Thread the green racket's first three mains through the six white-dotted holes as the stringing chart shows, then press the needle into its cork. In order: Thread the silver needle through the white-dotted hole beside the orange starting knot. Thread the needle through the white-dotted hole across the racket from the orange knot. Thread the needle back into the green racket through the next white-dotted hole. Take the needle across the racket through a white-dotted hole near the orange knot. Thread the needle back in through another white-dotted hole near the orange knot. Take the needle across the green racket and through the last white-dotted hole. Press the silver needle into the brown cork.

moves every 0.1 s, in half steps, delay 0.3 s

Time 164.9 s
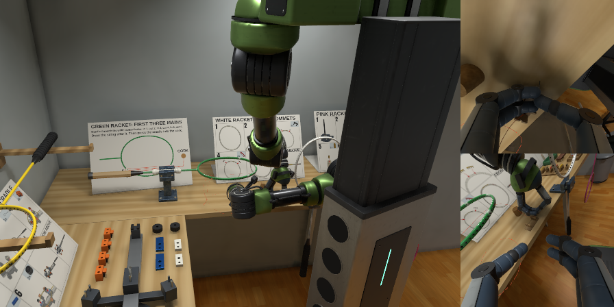C524 R524667521543559568571525434029t500476645i512522646m488522646e596625491 L550689558481597487558501419000t500504628i512496630m488496630e532607499

L495482514496496501500
L498480515496496501500
L498480515496496501500t500498499m500502499
L498480515496496501500
L498480517496496501500
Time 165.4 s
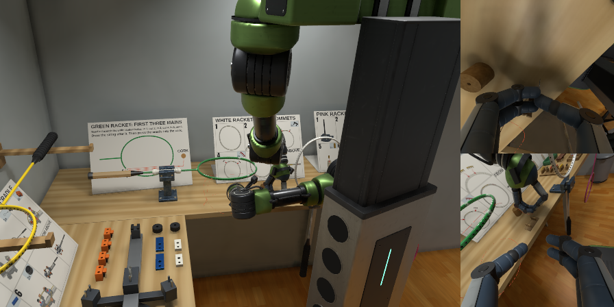C524 R524667521543559568571525434029t500476645i512522646m488522646e596625491 L550686560481597486559500419000t500505628i512496630m488496630e532606501

L498482515496496501500
L497486511
L498490507
hold
hold
